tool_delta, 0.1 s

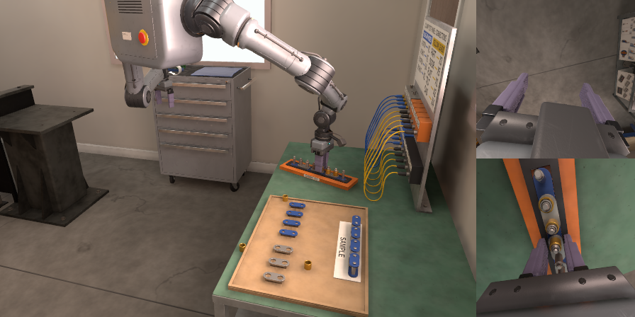R 317 654 1357, 0 100 0, -65 0 -76, 30. L -397 531 1916, 0 100 0, 73 0 -68, 94. Base. Camera 1539, -1 41 91, 100 2 0

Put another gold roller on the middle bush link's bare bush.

R500500495 B500500500
